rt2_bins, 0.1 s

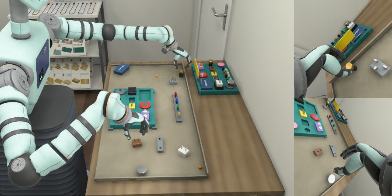R 482 -285 945, 0 0 -100, 86 52 0, 40, tips 12 13 104, 18 65 105, 4 65 105. L 712 294 872, 0 0 -100, -100 1 0, 38, tips 13 -14 104, 18 -65 105, 3 -65 105. Base. Camera 513 -1069 1670, 1 81 -59, 100 -2 -1

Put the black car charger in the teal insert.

0 128 128 128 128 128 128 131 128 128 128 128 128 128 128 128 128 128 128 128 128 128 128 135 128 128 128 128 128 128 128 128 128 128 128 128
